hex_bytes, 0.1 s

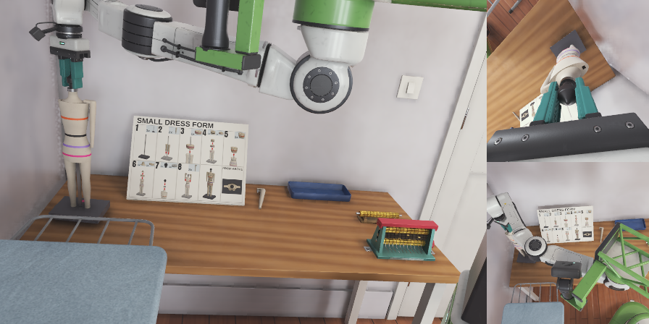R -452 254 1068, 0 100 0, -91 0 40, 26. Base. Camera 683, 4 38 92, 99 -10 0

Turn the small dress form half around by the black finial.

7FA8028037FC80790BFEC800800800
